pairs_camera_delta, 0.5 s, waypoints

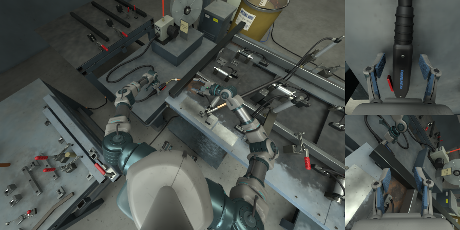R 143 -194 737, -68 -37 64, 13 -91 -39, 50. L -156 -229 1097, 1 37 93, -67 -69 28, 70. Base. Camera 952, 0 -37 -93

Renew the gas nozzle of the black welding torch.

R: position x=+0 y=+0 z=+0 | L: position x=+0 y=+0 z=+0 rotation rx=+0.3 ry=+0.1 rz=+0.2 grip=-55 | base forward=+0 left=+0 turn_left=+0.0
